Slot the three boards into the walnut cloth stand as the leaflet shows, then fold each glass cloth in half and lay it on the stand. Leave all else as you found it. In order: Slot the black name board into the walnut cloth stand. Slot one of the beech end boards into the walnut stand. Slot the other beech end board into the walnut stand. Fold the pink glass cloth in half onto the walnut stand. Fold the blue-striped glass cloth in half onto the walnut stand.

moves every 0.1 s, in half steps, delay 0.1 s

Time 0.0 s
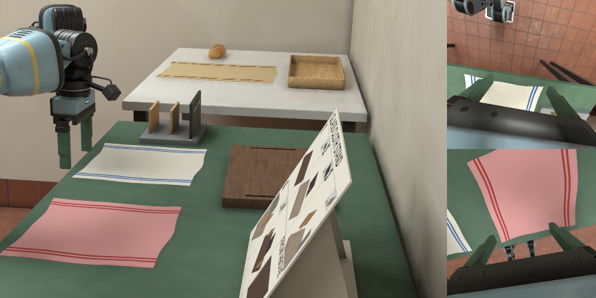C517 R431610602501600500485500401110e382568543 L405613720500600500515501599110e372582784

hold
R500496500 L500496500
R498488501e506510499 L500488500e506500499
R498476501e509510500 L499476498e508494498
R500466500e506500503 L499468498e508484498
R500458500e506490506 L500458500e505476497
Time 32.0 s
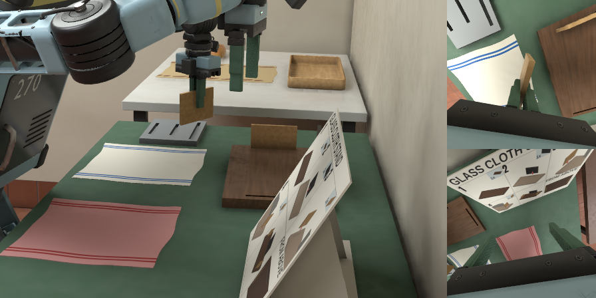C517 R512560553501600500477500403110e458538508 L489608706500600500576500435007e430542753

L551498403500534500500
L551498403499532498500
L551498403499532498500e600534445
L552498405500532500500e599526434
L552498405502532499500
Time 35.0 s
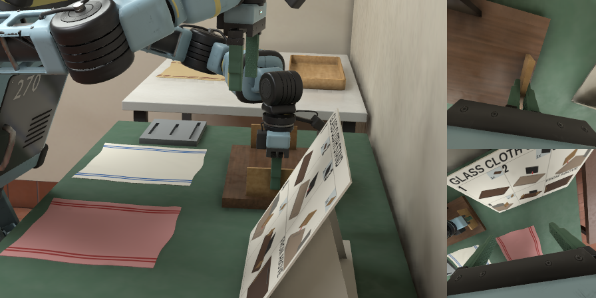C517 R511560553501600500477500403110e458538508 L533634630499600501495501400007e492570692

hold
R490510503500488500460e494498489 L500508500498500501523
R478520505500474500460e486496478 L500496500
R472526506500468500460e483494473 L500472500500500500500
R470524507500468500460e482490474 L499438498500498500520
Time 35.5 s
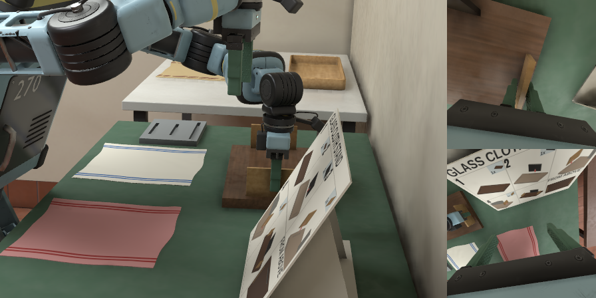C517 R509562554500600500486500401094e456538506 L533634630498600501495501400025e492571692

R467530506501466502466e482492475 L491420500500496500500
R468524508500466500500e481488476 L486410499500490500500
R468528508500466500500e482488478 L471432497500478500500
R470528507501468502500e486494482 L460460494500468500500
R470528507501468502500e486500482 L453476493501464502500
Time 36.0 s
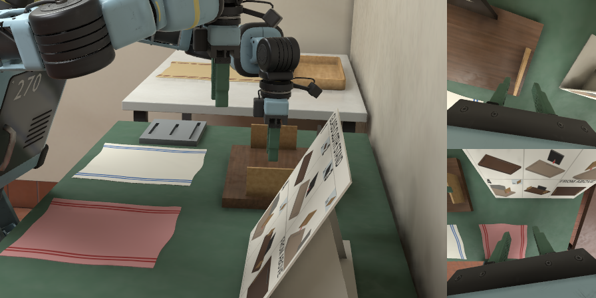C517 R501569555501600499517499401046e452535499 L530615629499600500504500400045e493563695

R470528507500468500500 L453482493501464502500
R468528508500466500500 L454484490500464500500
R468530508501466502500 L452488491500464500500
R470528507501468502500 L453486493501462502500e499496507
R470526507500468500500 L453486493501462502500
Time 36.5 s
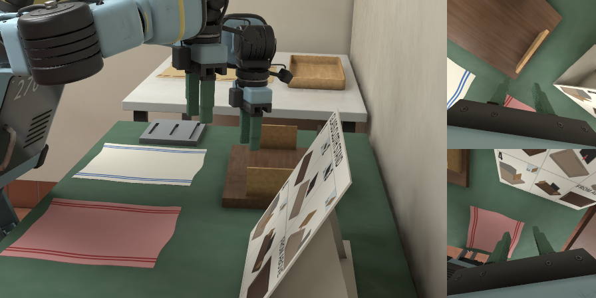C517 R492577557500600500547500412046e449538495 L518609627499600500537500407045e492563698

R470526507500466500500 L453484493500464500500
R468528508500466500500 L453484493500464500500
R468528508500468500500 L453486493500462500500
R470528507501468502500 L454486490501464502500
R470528507501468502500 L455486492501464502500
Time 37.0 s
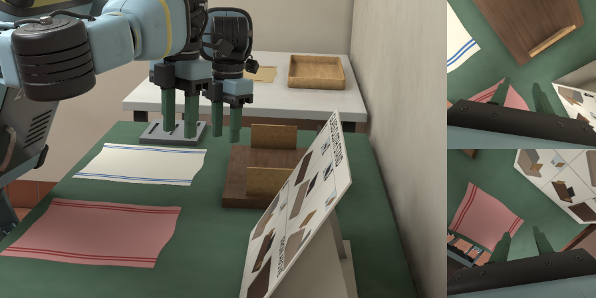C517 R484585559501600500571499430046e447543493 L505605625500600500567500425045e492562698

R470528507500468500500 L455486492500464500500e504484498
R470528507500466500500 L453486493500462500500e505472497
R468528508500466500500 L453484493500462500500e506478494
R468528508501468502500 L453486493501464502500
R472526506500468500500 L453486493501464502500
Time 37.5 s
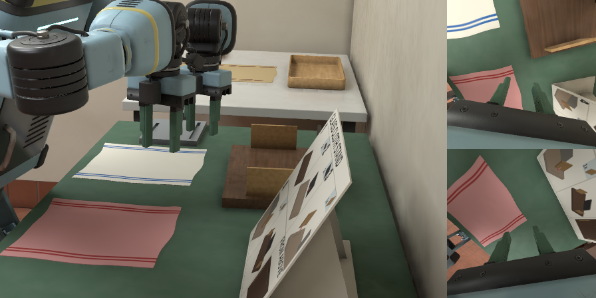C517 R476592561500600500589500455046e446547491 L493601622500600500588500453045e493559697

R475522504500472500500 L460486494500468500500e505482488
R478520505500478500500 L468488494500474500500e505470493
R487512505500486500500 L483492498500484500500e503476494
L493500499
R500500500 L498502501
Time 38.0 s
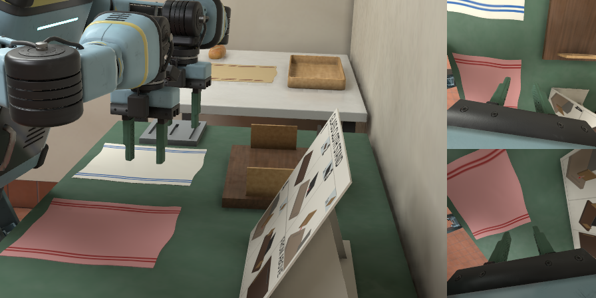C517 R470598562500600500597500477046e445550490 L483598620501600500597499477045e495554695

hold
B499500500
B493496505
B481488512
B468480520
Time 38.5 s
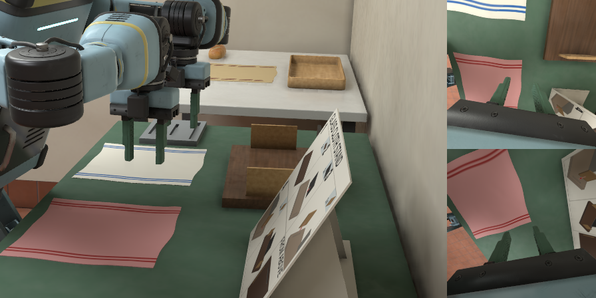C517 R469598563500600499597500477046e444550490 L483598621500600500597500477045e493554695

B458473526
B452469530
B452469530
B457472528
B465478523
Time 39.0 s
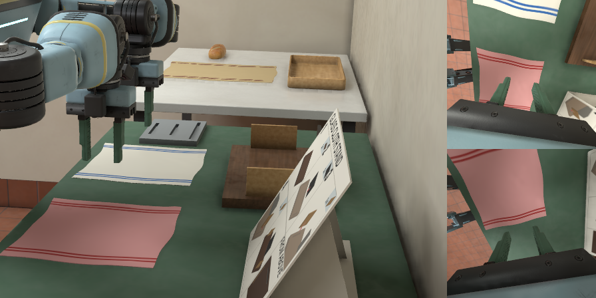C517 R449598561500600499599500487046e431550487 L456598620500600500599500486045e461554696

B476486515
B489494507
hold
hold
hold
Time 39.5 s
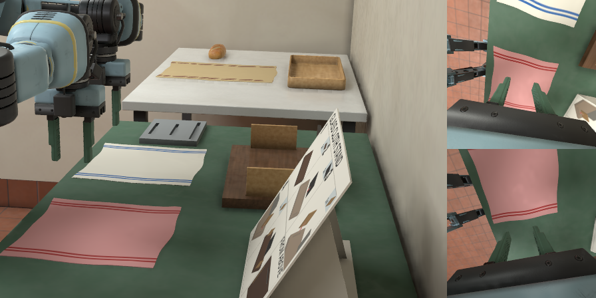C517 R439598560500600500600500492046e425550485 L443598620500600500600500491045e444554695

hold
hold
hold
hold
R502526499 L504526500
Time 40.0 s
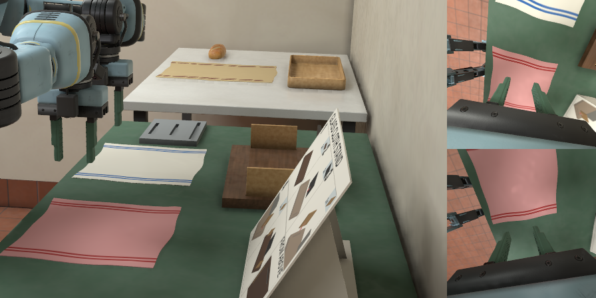C517 R439598560500600500600500492046e425550485 L444598620500600500600500491045e445554695

R502554499 L505554497
R506582499 L508580498
R508594498 L510592497
R506602499 L511600499
R506596499 L512596496
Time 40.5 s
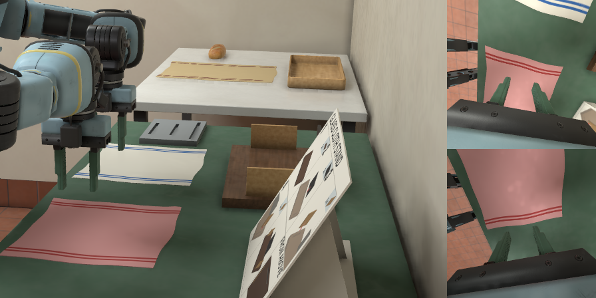C517 R441614560500600500600500492046e424559485 L446614620500600500600500491045e443563695

R504578498e493532504 L508578498
R502554499 L505554497
R503526501 L504526498
R500508500
R500500500 L500500500
